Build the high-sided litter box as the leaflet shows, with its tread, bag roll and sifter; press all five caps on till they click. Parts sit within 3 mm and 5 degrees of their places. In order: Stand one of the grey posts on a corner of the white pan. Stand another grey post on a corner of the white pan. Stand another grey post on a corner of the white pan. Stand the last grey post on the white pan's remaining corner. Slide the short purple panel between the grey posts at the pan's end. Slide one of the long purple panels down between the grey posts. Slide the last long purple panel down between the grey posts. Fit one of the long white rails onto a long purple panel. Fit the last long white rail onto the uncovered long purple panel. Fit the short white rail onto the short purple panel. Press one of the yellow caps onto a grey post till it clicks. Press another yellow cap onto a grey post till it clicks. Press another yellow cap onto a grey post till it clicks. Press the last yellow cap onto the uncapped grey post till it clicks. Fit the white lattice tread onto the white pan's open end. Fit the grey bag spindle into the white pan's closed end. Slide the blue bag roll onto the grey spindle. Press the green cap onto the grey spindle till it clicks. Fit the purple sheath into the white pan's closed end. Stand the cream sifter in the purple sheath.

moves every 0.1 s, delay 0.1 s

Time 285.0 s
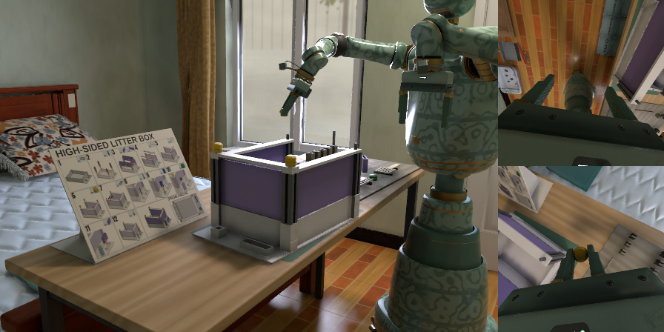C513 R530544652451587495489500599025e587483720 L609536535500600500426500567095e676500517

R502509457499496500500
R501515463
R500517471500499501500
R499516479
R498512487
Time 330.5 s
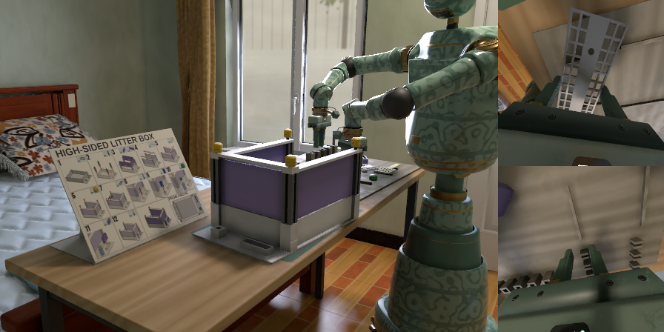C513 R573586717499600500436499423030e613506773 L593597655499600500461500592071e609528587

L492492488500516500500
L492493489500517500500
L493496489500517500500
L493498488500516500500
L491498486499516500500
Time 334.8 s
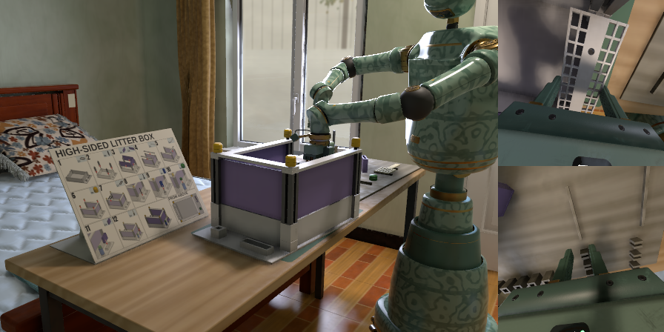C513 R573586717499600500436499423030e613506773 L556594606500600500566500575071e614525565

L502501500500499500500
hold
L500501500
L500502500
L500502500
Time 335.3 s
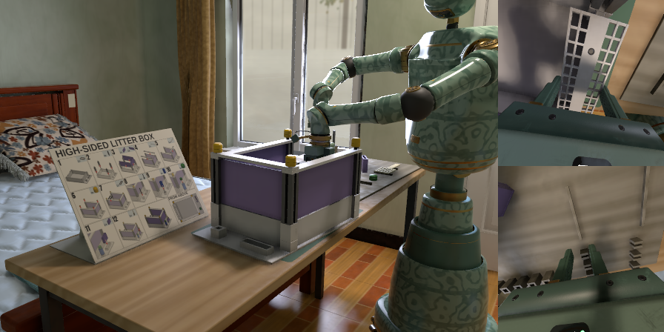C513 R573586717499600500436499423030e613506773 L556595606500600500565500576071e615526565

L500502500
L500502500
L500503501
L500503501
L500503501
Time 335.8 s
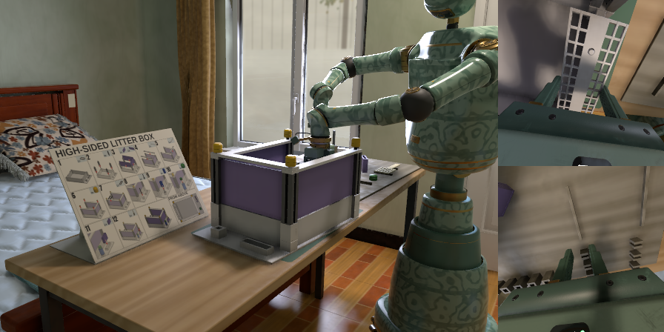C513 R573586717499600500436499423030e613506773 L556597606500600500565500576071e615527565

L500503501
L500503501
L500503501
L500499500
hold
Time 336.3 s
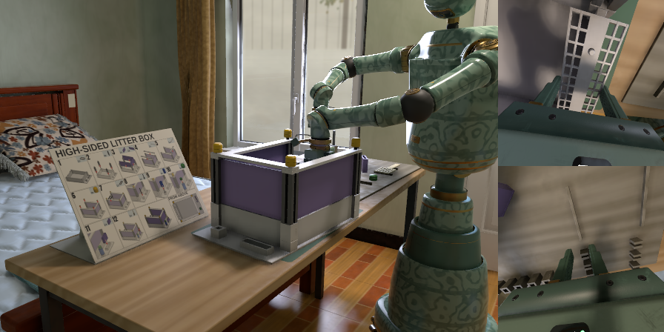C513 R573586717499600500436499423030e613506773 L556598606499600500565501576071e615527566

hold
hold
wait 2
L500500501500500500521
hold
hold
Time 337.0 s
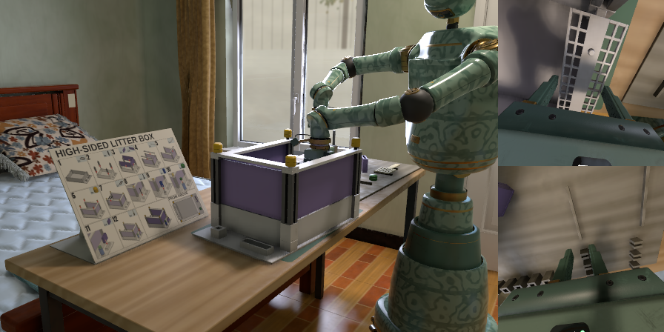C513 R573586717499600500436499423030e613506773 L556598606500600500565500576092e615527566

hold
hold
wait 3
L501488500
L501475501500500501495
L499462503
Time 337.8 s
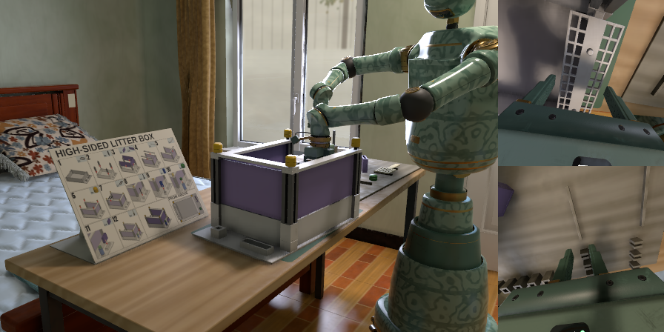C513 R573586717499600500436499423030e613506773 L556594606499600500565501576089e615527565

L498454506500500500495
L497450509500500499500
L497450510500500499494
L501452507
L505452502500500500492
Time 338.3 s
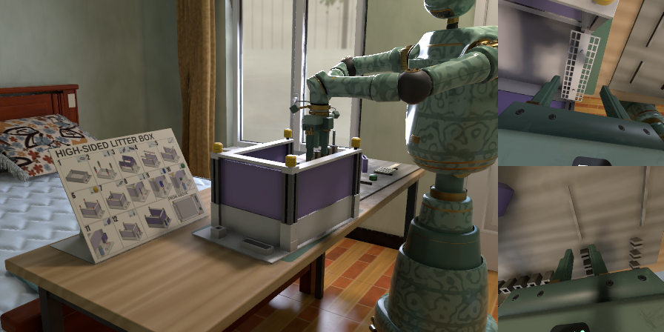C513 R573586717499600500436499423030e613506773 L555569610499600500565501576076e611514563

L507452495
L508453490500500499492
L511456487
L515460482500500499497
L522470476
